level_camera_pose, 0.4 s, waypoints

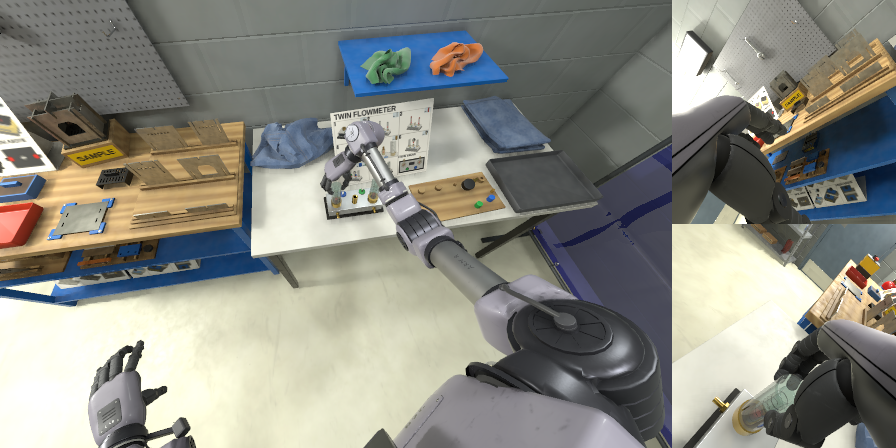R 5 657 492, 1 100 -1, -95 0 -32, 30, tips 15 26 124, 23 70 125, 5 72 125, -11 40 63, -27 38 57. L -422 598 -54, -35 88 33, 49 47 -73, 96, tips 15 12 123, 26 -105 124, 5 -106 125, -16 -106 122, -40 -102 103. Base. Head -39 62. Camera 1614, 0 88 47, 100 0 0
R501664373501600499405500468030t500500500i500500500m500500500r500500500l500500500 L395649237465588533549547427096t500500500i500500500m500500500r500500500l500500500 B500500500 E500500

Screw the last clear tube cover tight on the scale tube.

R501664373500600499402501518015t502520494i499489498m500488497r500501495l500500497
